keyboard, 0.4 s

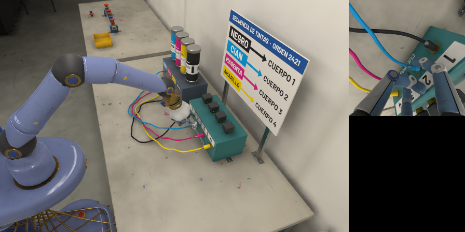R 66 743 744, 38 91 13, 86 -40 30, 33, tips 0 28 103, 20 11 147, -20 11 147. Camera 1673, 0 68 73, 100 -1 0

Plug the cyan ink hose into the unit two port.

> a16 r44 s5 z21 thumb 0 -58 34 index 15 8 0 middle -15 8 0
